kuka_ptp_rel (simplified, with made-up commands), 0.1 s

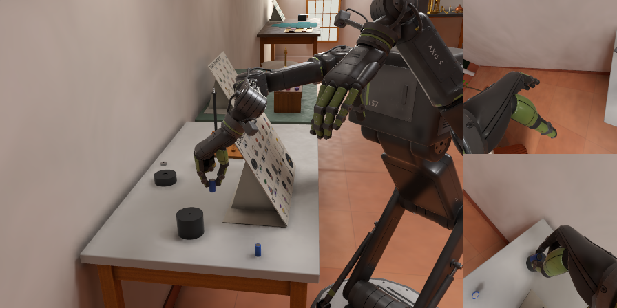R joints 82 21 -78 78 44 -92 79, 626 -119 204, 0 -2 -100, 89 -45 1, 5, tips 15 32 125, 16 59 126, 7 44 68, -10 42 60, -21 40 54. L joints 87 30 -36 89 51 -115 33, 550 217 435, 0 0 -100, -100 0 0, 96, tips 15 12 123, 21 -106 124, 4 -106 125, -13 -107 122, -28 -104 102. Torso joints 423. Base. Camera 1148 733 708, -52 -76 -40, -82 58 -3

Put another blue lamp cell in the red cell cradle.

R: PTP_REL {A1 0.41, A2 4.82, A3 0.29, A4 5.06, A5 1.97, A6 1.47, A7 -3.50}
R: GRIP(0.0)
L: PTP_REL {A1 0.07, A2 0.00, A3 0.02, A4 -0.07, A5 0.02, A6 -0.03, A7 -0.04}
